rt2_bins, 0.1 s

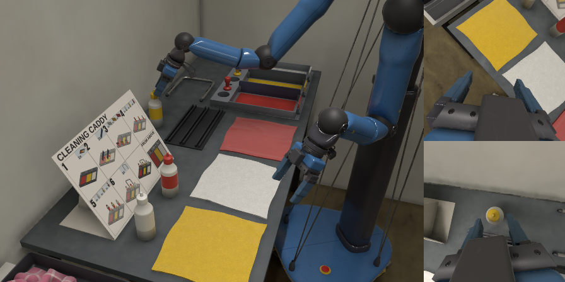R 714 -300 987, 49 -10 -87, -19 -98 0, 55. L 417 360 979, 50 7 -86, 14 -99 0, 94. Base. Camera 789 1153 1708, -16 -81 -56, -98 20 0

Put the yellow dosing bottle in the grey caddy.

0 134 127 123 128 128 128 107 128 128 128 128 128 128 0 128 128 128
